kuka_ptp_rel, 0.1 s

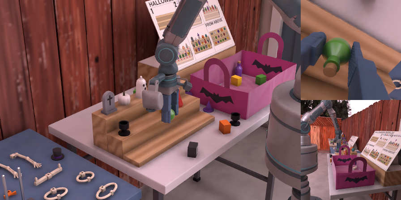R joints -31 40 114 -1 26 24, 457 251 111, 0 -1 -100, -13 99 -1, 42. Torso joints 208. Base. Camera -345 1408 861, 54 -72 -43, -80 -60 -1

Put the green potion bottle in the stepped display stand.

PTP_REL {A1 -0.32, A2 1.41, A3 -4.52, A4 -0.01, A5 3.15, A6 2.85}
GRIP(33.4)
